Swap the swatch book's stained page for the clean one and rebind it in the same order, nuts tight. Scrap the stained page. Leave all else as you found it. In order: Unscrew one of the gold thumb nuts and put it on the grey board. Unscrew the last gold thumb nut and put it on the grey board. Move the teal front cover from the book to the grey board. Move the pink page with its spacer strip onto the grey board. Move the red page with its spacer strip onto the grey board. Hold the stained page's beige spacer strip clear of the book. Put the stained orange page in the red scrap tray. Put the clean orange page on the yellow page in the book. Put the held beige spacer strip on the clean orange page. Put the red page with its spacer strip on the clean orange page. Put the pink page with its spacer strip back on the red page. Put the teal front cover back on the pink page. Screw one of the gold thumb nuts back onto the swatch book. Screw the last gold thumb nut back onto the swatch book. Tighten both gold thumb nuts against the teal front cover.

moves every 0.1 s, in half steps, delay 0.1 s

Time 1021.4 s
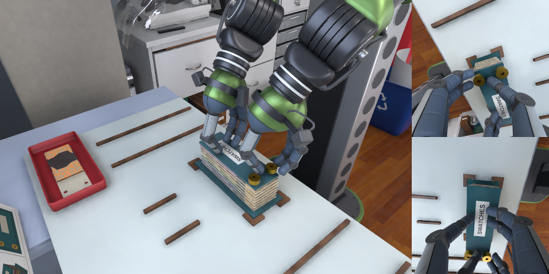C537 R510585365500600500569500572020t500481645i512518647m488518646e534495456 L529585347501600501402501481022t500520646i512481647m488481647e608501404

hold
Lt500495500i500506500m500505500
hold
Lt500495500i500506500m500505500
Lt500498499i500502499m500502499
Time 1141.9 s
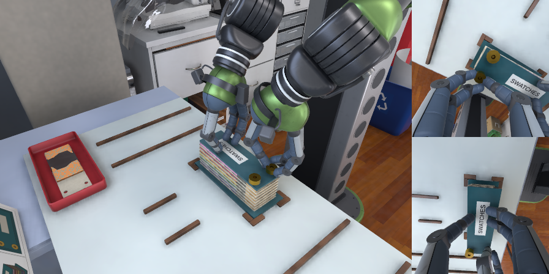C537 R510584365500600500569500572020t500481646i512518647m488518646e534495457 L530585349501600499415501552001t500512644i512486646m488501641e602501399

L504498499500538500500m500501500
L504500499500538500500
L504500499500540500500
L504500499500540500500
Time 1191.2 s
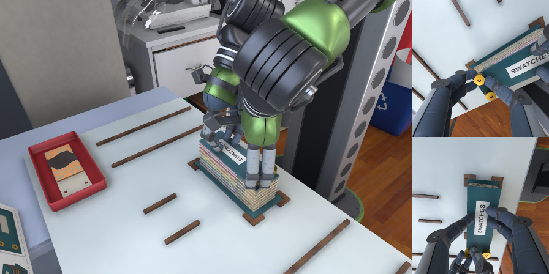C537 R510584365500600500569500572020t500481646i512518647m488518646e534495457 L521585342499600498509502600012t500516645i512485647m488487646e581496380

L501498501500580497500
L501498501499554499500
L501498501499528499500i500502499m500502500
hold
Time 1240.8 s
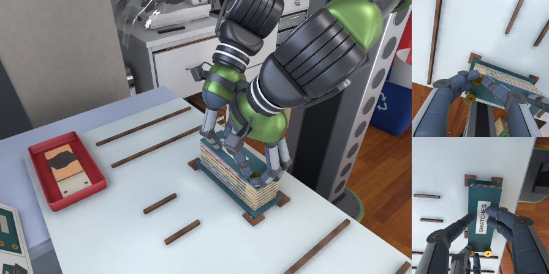C537 R510582365500600500569500572020t500481646i512518646m488518646e534495458 L521584342501600499422502563006t500508646i512492645m488478647e592500389

Lt500495498i500507497
Lt500498499
Lt500501500
Lt500503500
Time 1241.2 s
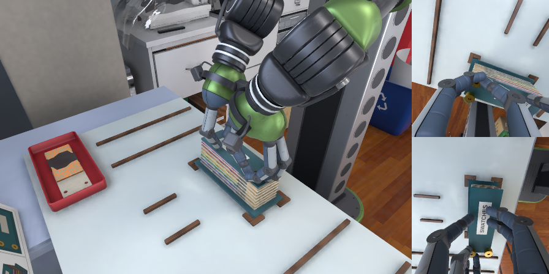C537 R510582365500600500569500572020t500481646i512518646m488518646e534495458 L521584342501600499422502563000t500507645i512502640m488477647e592500389

Lt500503501
hold
Lt500499501
Lt500498500i500497501
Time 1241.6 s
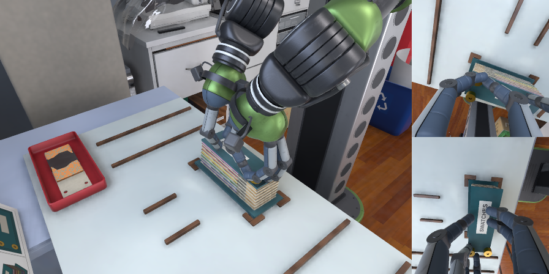C537 R510582365500600500569500572020t500481646i512518646m488518646e534495458 L521584342501600499422502563003t500511646i512504639m488478647e592500390

hold
hold
hold
hold
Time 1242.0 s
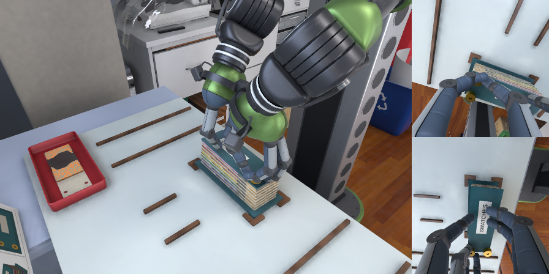C537 R510582365500600500569500572020t500481646i512518646m488518646e534495458 L521584342501600499422502563002t500510646i512504639m488478647e592500390

hold
hold
hold
hold
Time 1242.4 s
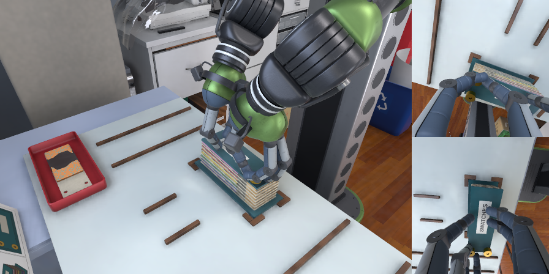C537 R510582365500600500569500572020t500481646i512518646m488518646e534495458 L521584342501600499422502563002t500510646i512504639m488478647e592500389

hold
hold
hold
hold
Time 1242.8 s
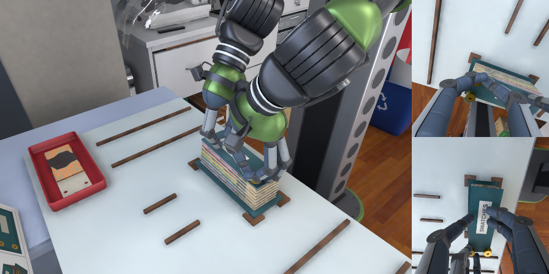C537 R510582365500600500569500572020t500481646i512518646m488518646e534495458 L521584342501600499422502563002t500510646i512504639m488478647e592500389

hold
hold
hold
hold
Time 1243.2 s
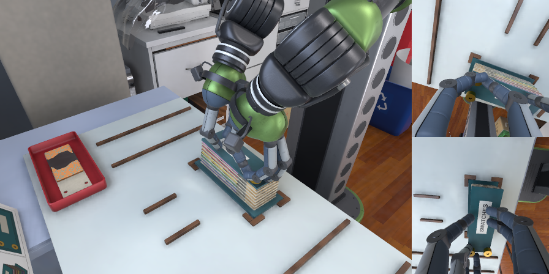C537 R510582365500600500569500572020t500481646i512518646m488518646e534495458 L521584342501600499422502563002t500510646i512504639m488478647e592500390

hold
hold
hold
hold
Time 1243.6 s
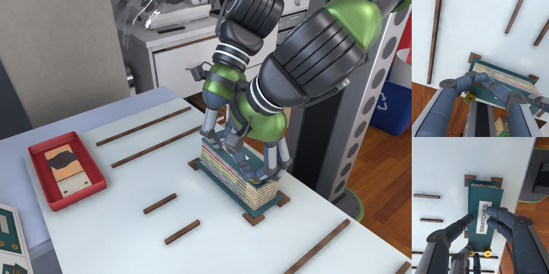C537 R510582365500600500569500572020t500481646i512518646m488518646e534495458 L521584342501600499422502563002t500510646i512504639m488478647e592500389

L507500502t500506500i500481508m500507500
L507498502t500513500i500472509m500500499
L507496502i500470508m500499500
L508496503i500469507m500497500
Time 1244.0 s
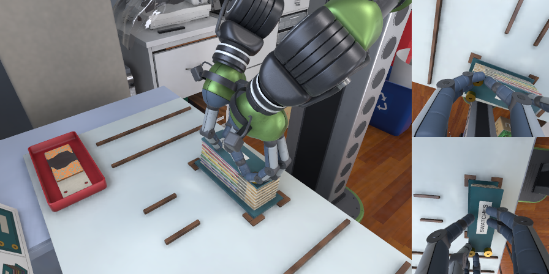C537 R510582365500600500569500572020t500481646i512518646m488518646e534495458 L521584342501600499422502563012t500518646i512498641m488480647e592500390

L508496503i500470506
L504494501i500486502
Li500503500
L500496503i500509499
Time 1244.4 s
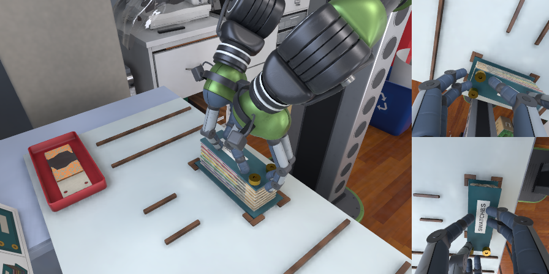C537 R510582365500600500569500572020t500481646i512518646m488518646e534495458 L522583342501600499422502563033t500523646i512468648m488478647e593500390

Li500509499
hold
hold
hold
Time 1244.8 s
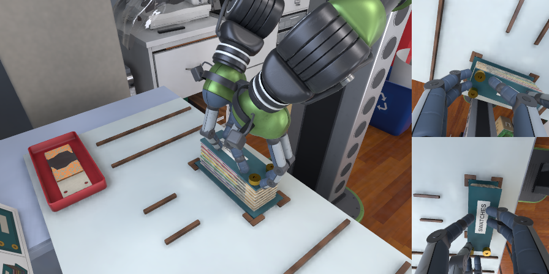C537 R510582365500600500569500572020t500481646i512518646m488518646e534495458 L522583342501600499422502563028t500523646i512477647m488478647e593500390

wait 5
L500498503500514500500t500498499i500502499m500501499
L500498503500528500500t500494498i500505498m500504499
L499498501500540500500t500498500i500502500m500501500
L501498501500542500500t500497499i500503499m500503499
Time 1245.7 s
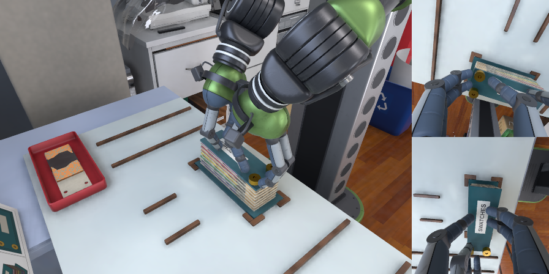C537 R510582365500600500569500572020t500481646i512518646m488518646e534495458 L522583342501600499427502569025t500521645i512479646m488479646e592500389

L501498501500542500500t500496499i500504499m500504499
L501498501500542500500t500499500i500501500m500501500
L500498503500542500500t500498500i500502500m500501500
L500498503500542500500t500503501i500498501m500498501
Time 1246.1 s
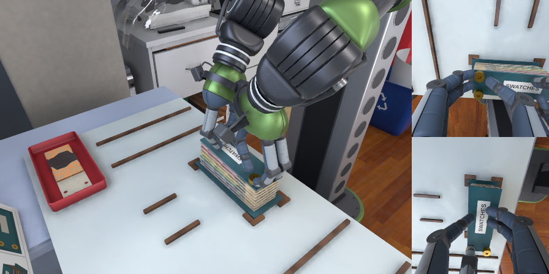C537 R510582365500600500569500572020t500481646i512518646m488518646e534495458 L522583342501600498447502585017t500517644i512482645m488483645e589499386

L500498503500542500500t500503501
L501498501500542500500
L501498501500542500500
L499498501500542500500
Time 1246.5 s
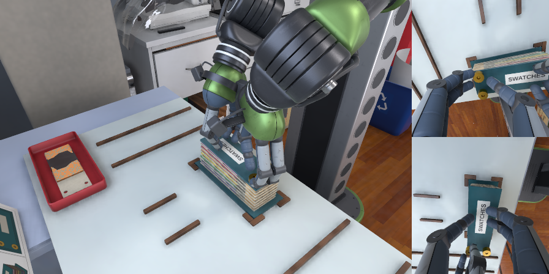C537 R510582365500600500569500572020t500481646i512518646m488518646e534495458 L522583342500600498471502596022t500520645i512481646m488481646e586498383

L500500503501542499500
L499498501500542500500
L500498503500542500500
L501500501499540499500
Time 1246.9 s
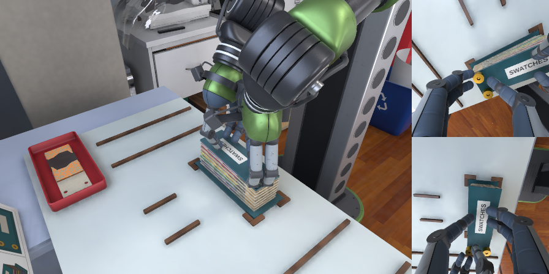C537 R510582365500600500569500572020t500481646i512518646m488518646e534495458 L521583342499600499497501600022t500520645i512481646m488481646e582497381

L501506501499528499500
L501510501
L500510503
hold
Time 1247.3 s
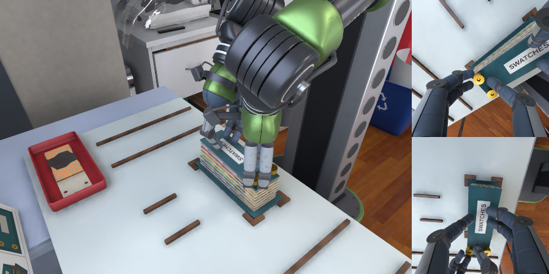C537 R510582365500600500569500572020t500481646i512518646m488518646e534495458 L522584342499600498516502599022t500520645i512481646m488481646e580496379

hold
hold
hold
hold
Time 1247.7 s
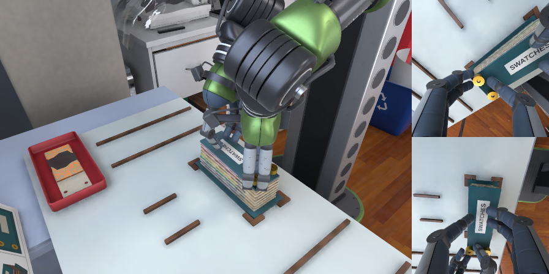C537 R510582365500600500569500572020t500481646i512518646m488518646e534495458 L521585342500600498516502599022t500520645i512481646m488481646e579496379

hold
L499498501
L496498501
hold
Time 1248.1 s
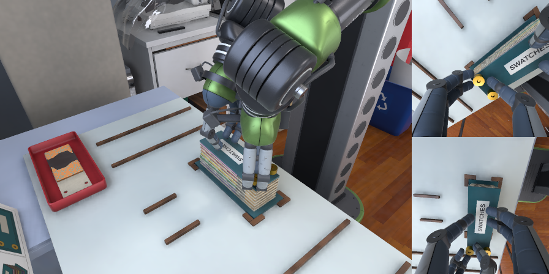C537 R510582365500600500569500572020t500481646i512518646m488518646e534495458 L521585342500600498516502599022t500520645i512481646m488481646e579496379

hold
hold
hold
L501498501
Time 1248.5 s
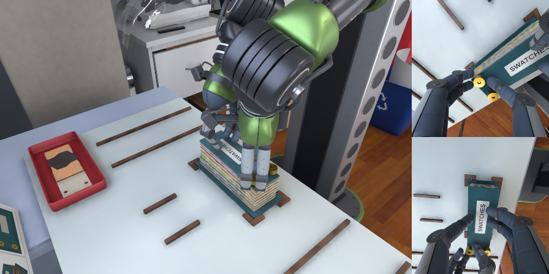C537 R510582365500600500569500572020t500481646i512518646m488518646e534495458 L521585342500600498516502599022t500520645i512481646m488481646e578495378

hold
Lt500496500i500504500m500504500
hold
L500498503t500495500i500504500m500504500
Lt500495500i500504500m500499500
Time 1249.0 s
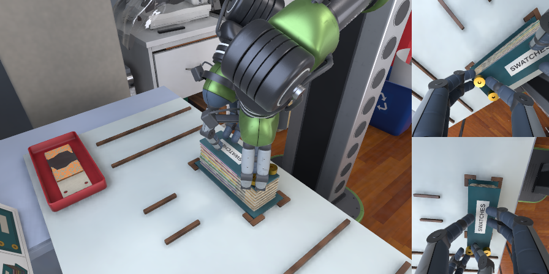C537 R510582365500600500569500572020t500481646i512518646m488518646e534495458 L521585342500600498516502599016t500517645i512484646m488483646e578495378

L500498503t500499500i500501500m500501500
Lt500499499m500503499
Lt500497499i500502500m500506499
Lm500505499
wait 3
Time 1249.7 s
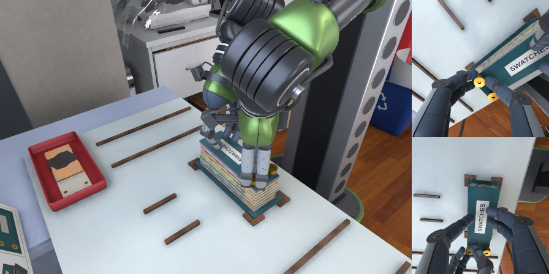C537 R510582365500600500569500572020t500481646i512518646m488518646e534495458 L521585342500600498516502599012t500515646i512488646m488484647e578495378

hold
L503500503
L504500501
hold
Lt500497499
L503498503i500501499
Lt500498499
